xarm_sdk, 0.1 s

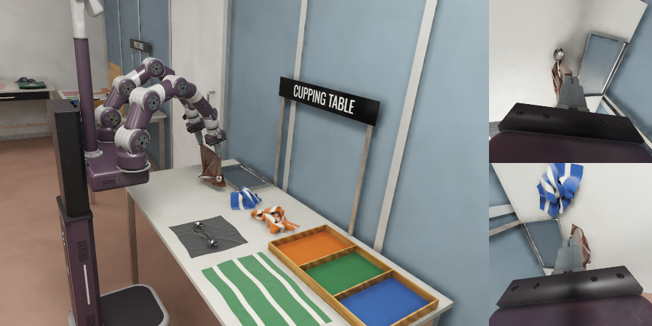R 546 -17 242, 28 0 -96, -96 1 -28, 2. L 547 206 244, 28 0 -96, 96 -1 28, 2. Base. Camera -324 -1560 885, 52 78 -36, 84 -53 6
right.set_servo_cartesian([546.4, -17.1, 242.4, -163.5, 0.2, -90.4])
right.set_gripper_position(15)
left.set_servo_cartesian([547.1, 206.2, 244.5, 163.7, -0.2, 89.3])
left.set_gripper_position(15)
base.move(0.0, 0.0, 0.0)

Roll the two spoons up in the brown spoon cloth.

right.set_servo_cartesian([519.6, -22.2, 250.8, -167.6, -0.1, -90.4])
right.set_gripper_position(0)
left.set_servo_cartesian([521.2, 201.0, 252.7, 167.8, -0.4, 89.8])
left.set_gripper_position(0)
base.move(0.1, 0.0, 0.0)
